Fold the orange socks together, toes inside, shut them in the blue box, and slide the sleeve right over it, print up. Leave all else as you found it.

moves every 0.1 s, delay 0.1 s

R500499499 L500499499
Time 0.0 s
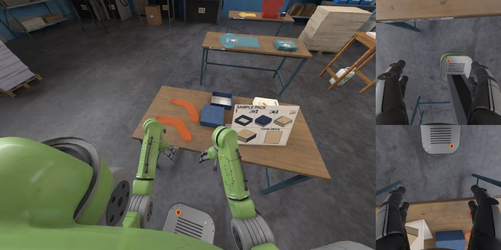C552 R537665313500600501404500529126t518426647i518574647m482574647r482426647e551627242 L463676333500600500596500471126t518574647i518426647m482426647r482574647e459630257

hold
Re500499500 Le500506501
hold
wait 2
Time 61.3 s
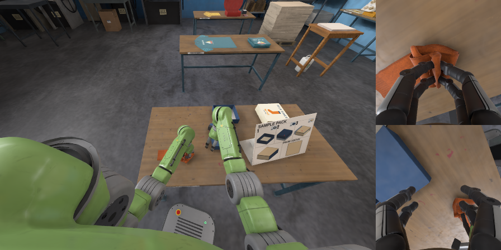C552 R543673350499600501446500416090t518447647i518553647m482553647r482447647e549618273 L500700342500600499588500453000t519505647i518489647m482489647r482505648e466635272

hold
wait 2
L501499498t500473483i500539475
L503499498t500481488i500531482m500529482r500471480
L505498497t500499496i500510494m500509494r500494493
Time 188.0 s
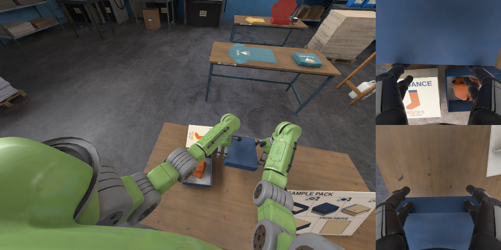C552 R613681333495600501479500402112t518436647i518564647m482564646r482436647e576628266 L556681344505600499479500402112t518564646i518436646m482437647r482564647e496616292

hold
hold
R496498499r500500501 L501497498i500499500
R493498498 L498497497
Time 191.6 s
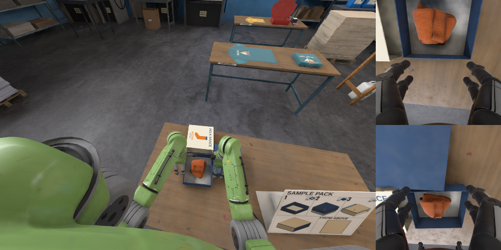C552 R544684316494600500490500401112t518436647i518564647m482564646r482436646e552639240 L493684320505600500490500401113t519564646i518436646m482437647r482564647e456625251

hold
R505499498500501500500 L503499500t500502501i500498501m500497500r500503500
R510499499 L506498502499500500500t500508501i500492501m500491500r500508500
R518499500500501499500 L509498505498500501500t500509500i500491500m500490499r500509499
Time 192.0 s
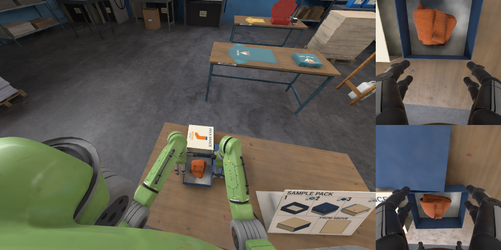C552 R545684316494600500489500401112t518436647i518564647m482564646r482436646e552639240 L494684321505600499489500401116t519566647i518434646m482435647r482566647e456625252

R524499501500502498500 L512498507498500501500r500507500
R529499502500502498500 L516497507497500501500m500497500r500503500
R531499502500502498500 L517497507497500502500i500499500m500499500
R532499502500502498500 L518498508497500501500
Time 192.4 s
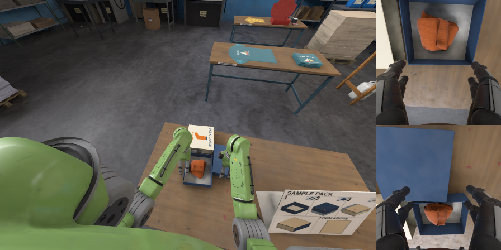C552 R556684317496600500487500401112t518436647i518564647m482564646r482436646e554639241 L500683324503600495490495401126t519574647i518426646m482426646r482574646e459624258

R532499502500502498500 L517498507497500501500
R532498503500502498500 L517498506498500501500
R531499503500502498500 L517498505498501501500
R531500503 L517499504497500501500
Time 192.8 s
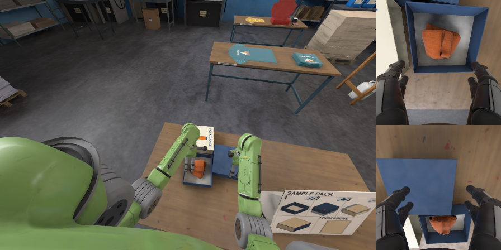C552 R570684318498600500484500401112t518436647i518564647m482564646r482436646e556638243 L507683327501600491489491401126t519574646i518426646m482426647r482574646e464623266

R532500503500502499500 L517499503497500501500
R532500504 L516499503497500501500
R531501504 L516499502498500501500
R531501504501501499500 L516500500498500501500
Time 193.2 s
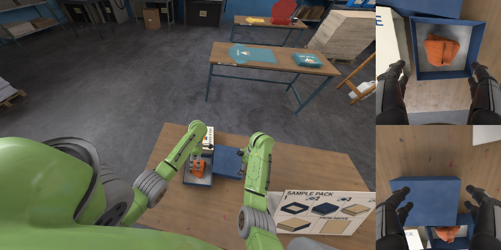C552 R584684320499600500482500402112t518436647i518564647m482564646r482436646e559637248 L514683328499599486490486402126t519574646i518426646m482426646r482574646e470621273

R531501503501502499500 L516500499498500501500
R531501503 L516501499
R531501504500501499500 L515503499
R531502505500502499500 L515505498
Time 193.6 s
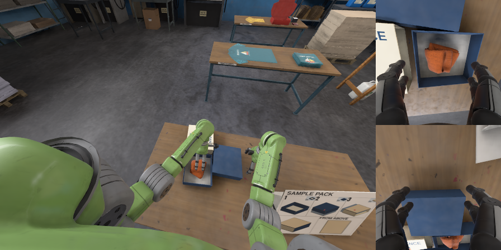C552 R598685322499600500480500402112t518436647i518564647m482564646r482436646e564636252 L521683329497599484490484402126t519574646i518426646m482426646r482574646e474619278

R531503506 L516506498
R529503505 L515507497
R525502504501501500500 L513506497
R518501502 L509505497
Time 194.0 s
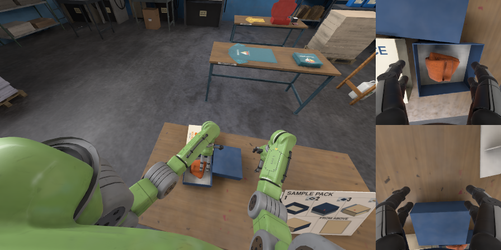C552 R611687325499600500478500402112t518436647i518564647m482564646r482436646e570633258 L528686328497599484490484402126t519574646i518426646m482426647r482574646e478620280

R512500501500501499500 L506503497
hold
R500499499
hold
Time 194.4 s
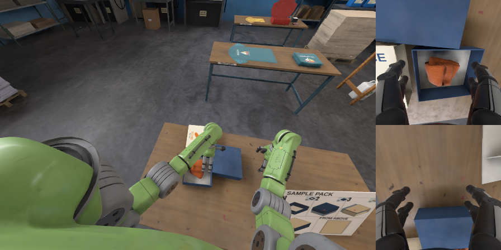C552 R616687325499600500477500403112t518436647i518564647m482564646r482436646e573632260 L531688327497599484490484402126t519574646i518426646m482426646r482574646e479620280

hold
hold
L500500499
L500501499
L499502499
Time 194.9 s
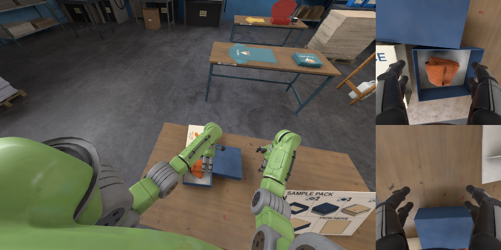C552 R616687325499600500477500403112t518436647i518564647m482564646r482436646e573632260 L531688327498599484490484402126t519574646i518426646m482426646r482574646e479620280

L499503499
L499504498
L499505498
L500506499
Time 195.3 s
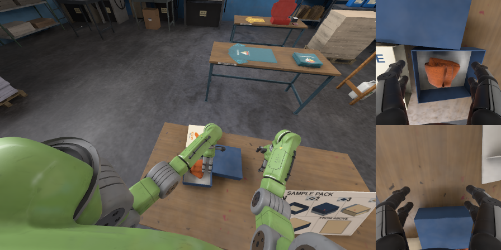C552 R616687325499600500477500403112t518436647i518564647m482564646r482436646e573632260 L531689327498599484490484402126t519574646i518426646m482426646r482574646e480621280

L500505499
L500504498
L500505498
L501505498500500499500
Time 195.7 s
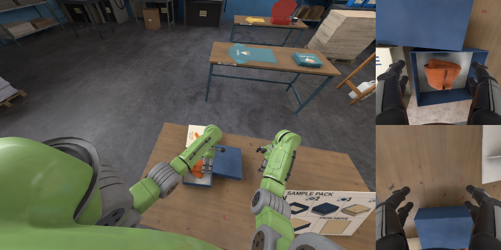C552 R616687325499600500477500403112t518436647i518564647m482564646r482436646e573632260 L531692327498599484490484402126t519574646i518426646m482426647r482574646e480622280

L501505499
L501505499
L501504499
L501503499
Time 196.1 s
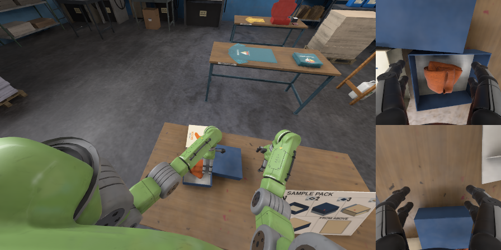C552 R616687325499600500477500403112t518436647i518564647m482564646r482436646e573632260 L532694326498599484490484402126t519574646i518426646m482426646r482574646e480622280

L502503499
hold
hold
hold
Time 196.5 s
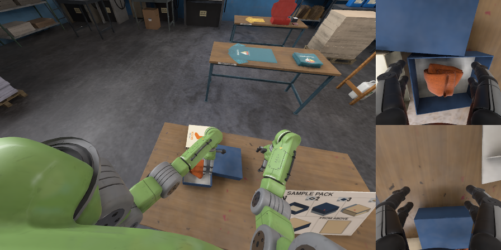C552 R616687325499600500477500403112t518436647i518564647m482564646r482436646e573632260 L533696326498599484489484402126t519574646i518426646m482426646r482574646e481623281

L500499499
L503499499
L506500499
L509500498
L511499498
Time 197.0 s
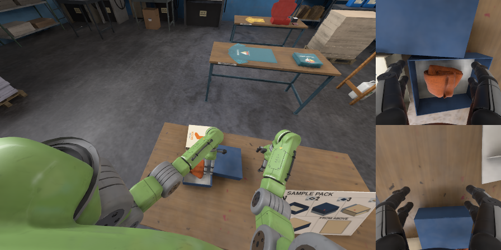C552 R616687325499600500477500403112t518436647i518564647m482564646r482436646e573632260 L535696326498599484489484402126t519574646i518426646m482426646r482574646e482623281

L512499498
L512499498
L512499497501501500500
L512499498
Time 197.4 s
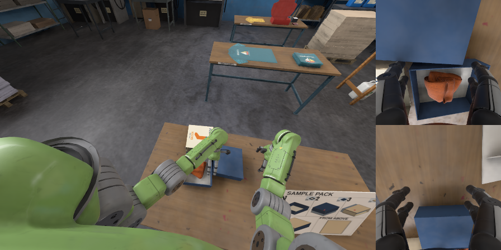C552 R616687325499600500477500403112t518436647i518564647m482564646r482436646e573632260 L540696325498599484490484402126t519574646i518426646m482426646r482574646e485622283

L512499498
L512499498
L512499497
L512499497i500501501
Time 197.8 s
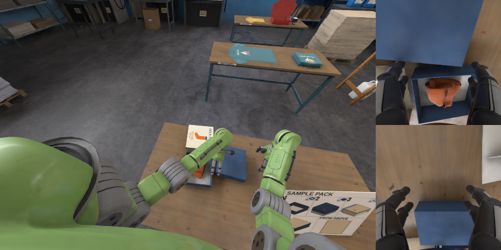C552 R616687325500600500477500403112t518436647i518564647m482564646r482436646e573632260 L546696325498599485489485402126t519574646i518426646m482426647r482574646e489620284

L512499497
L511499498
L509499498
L506500498
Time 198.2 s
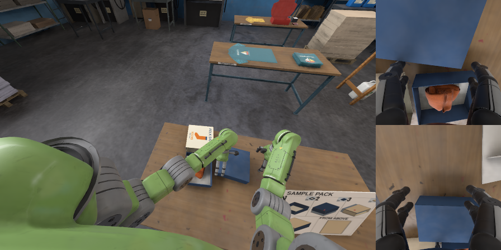C552 R616687325499600500477500403112t518436647i518564647m482564646r482436646e573632260 L551696324498599485489485402126t519574646i518426647m482426646r482574646e493619286

L504499498i500501500
L501499499
hold
hold
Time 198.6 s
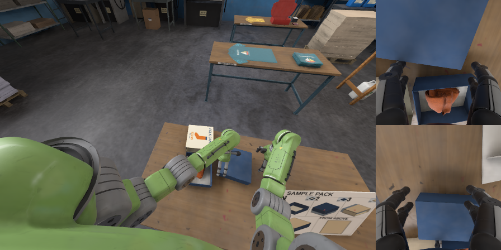C552 R616687325499600500477500403112t518436647i518564647m482564646r482436646e573632260 L554696324498599485489485402126t519574646i518427647m482426647r482574646e495618286

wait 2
R498500499 L498499501500501500500t500497500i500502499m500503500r500497500
R498502498500501500500 L497499503500502500500t500495500i500507499m500505500r500491500
R497504497500502501500 L496499507500504500500t500495500i500504500m500505500r500495500
R496505496501503501500 L495499509500506500500t500496500i500505500m500505500r500496500
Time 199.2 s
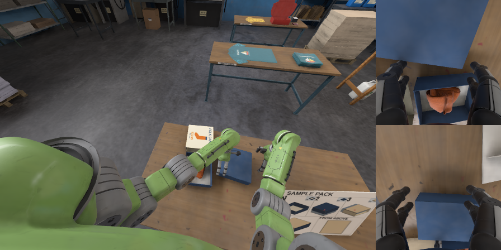C552 R615688325499600500476500403112t518436647i518564647m482564646r482436646e573633260 L553696325498599485487485402125t519571647i518430647m482429647r482570647e495618287

R495507495501503500500 L495499511500507500500t500497500i500503500m500505500r500497500
R494508495500503500500 L496499512500508500500t500497500
R495508496500504501500 L498499512500508500500t500497500
R496508497500504501500 L500499512501507500500t500495502i500510502m500509502r500491502
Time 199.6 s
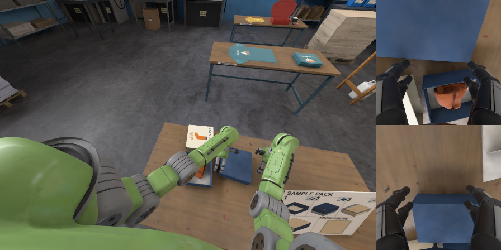C552 R614691324498600501472500404112t518436647i518564647m482564646r482436646e572634258 L552696329496599485479484404115t519566647i518435647m482435647r482565647e496617290

R497509497 L502499512502505499500t499500500i500501500m500500499r500500499
R496509498 L503500513503502498500t500497501i500506501m500506501r500494501
R497509498 L503502514503501497500t500501499i500496499m500496499r500504499
R497508499 L503504513504500496500
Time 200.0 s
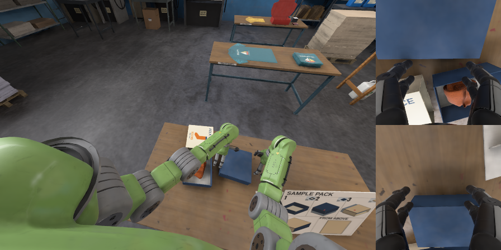C552 R613696323497600501469500405112t518436647i518564647m482564646r482436646e571636257 L553696335496599487470486406108t518563647i518440648m482439647r482561647e498616293

R497509499 L502505510504500497500
R497509499 L501507506504501497500
R498508499 L500508503505501497500
R498507499 L500509499505500497500
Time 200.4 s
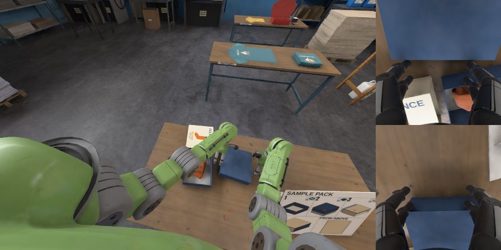C552 R612700322497600501469500405112t518436647i518564647m482564646r482436646e571636256 L554699340500600492469493405111t518564647i518437647m482437647r482564647e498617294

R497506498 L500507498505500498500i500499500
R498504499 L499505498504500499500
hold
hold
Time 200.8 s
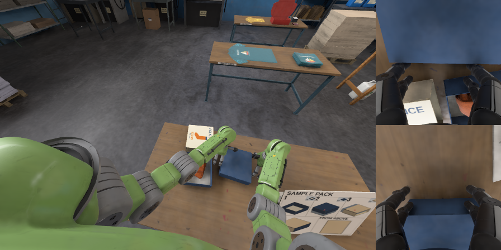C552 R612703322497600501469500405112t518436647i518564647m482564646r482436646e571637256 L555702340503600499468500405112t518564647i518436647m482437647r482564647e496621291

R499499499
hold
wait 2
R498498499
hold
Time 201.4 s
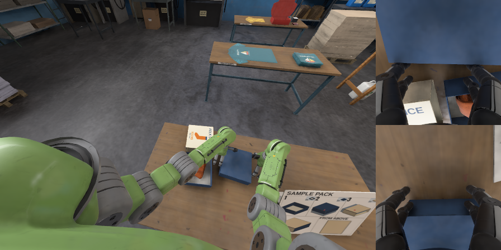C552 R612703322497600501469500405112t518436647i518564647m482564646r482436646e570637256 L555702340503600499469500405112t518564647i518436647m482437647r482564647e496621291

hold
hold
R498499500
R496499501 L501499498
R494499501 L503499498
